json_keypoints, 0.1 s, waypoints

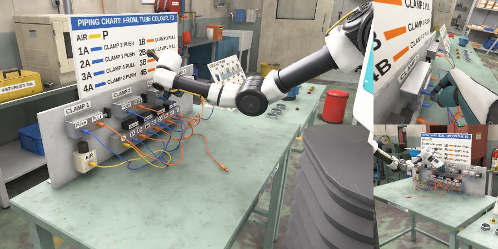R 558 -574 180, 40 -23 -89, -49 -87 0, 0, tips 15 39 125, 17 51 126, 7 45 62, -10 43 56, -22 42 51. Base. Camera 353 537 528, 10 -92 -38, -99 -11 1
{"arm": {"points": [510.7, -546.3, 286.7, 563.4, -565.1, 180.1, 553.5, -582.5, 180.1], "thumb": [14.6, 39.0, 125.3], "index": [16.7, 51.5, 125.6], "middle": [6.6, 44.8, 62.5], "ring": [-10.0, 43.1, 55.9], "little": [-21.7, 41.6, 51.0]}, "base": [0.0, 0.0, 0.000]}

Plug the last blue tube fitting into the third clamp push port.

{"arm": {"points": [512.0, -545.9, 285.7, 564.4, -564.4, 178.9, 554.5, -582.0, 179.0], "thumb": [18.6, 71.6, 110.4], "index": [23.0, 21.3, 110.6], "middle": [6.6, 44.8, 62.8], "ring": [-10.3, 42.6, 55.5], "little": [-21.2, 40.9, 52.0]}, "base": [-0.2, 0.2, 0.000]}
